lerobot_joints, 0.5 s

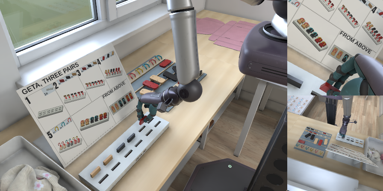R joints -29 77 22 111 42 -68 -5, 407 269 78, 21 10 -97, 97 -11 20, 3, tips 15 36 124, 25 54 126, 6 55 126, -10 42 56, -22 42 51. Torso joints 864. Base. Camera 58 839 703, 41 -67 -61, -85 -52 0
{"j1.pos": -29.4, "j2.pos": 76.7, "j3.pos": 21.6, "j4.pos": 111.4, "j5.pos": 42.5, "j6.pos": -67.7, "j7.pos": -4.7, "grip.pos": 3, "thumb_x.pos": 15.1, "thumb_y.pos": 36.2, "thumb_z.pos": 124.3, "index_x.pos": 24.5, "index_y.pos": 54.3, "index_z.pos": 126.0, "middle_x.pos": 6.2, "middle_y.pos": 54.7, "middle_z.pos": 125.8, "ring_x.pos": -10.3, "ring_y.pos": 42.4, "ring_z.pos": 55.9, "little_x.pos": -21.8, "little_y.pos": 41.6, "little_z.pos": 50.9, "t1.pos": 863.5, "forward.pos": 0.0, "left.pos": 0.0, "turn_left.pos": 0.0}

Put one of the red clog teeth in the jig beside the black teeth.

{"j1.pos": -30.8, "j2.pos": 80.6, "j3.pos": 21.0, "j4.pos": 107.7, "j5.pos": 41.4, "j6.pos": -68.6, "j7.pos": -3.9, "grip.pos": 0, "thumb_x.pos": 16.8, "thumb_y.pos": 48.3, "thumb_z.pos": 120.4, "index_x.pos": 22.8, "index_y.pos": 48.5, "index_z.pos": 123.8, "middle_x.pos": 6.3, "middle_y.pos": 47.8, "middle_z.pos": 122.9, "ring_x.pos": -10.6, "ring_y.pos": 42.7, "ring_z.pos": 55.6, "little_x.pos": -21.4, "little_y.pos": 41.5, "little_z.pos": 50.9, "t1.pos": 863.6, "forward.pos": 0.0, "left.pos": 0.1, "turn_left.pos": 0.0}
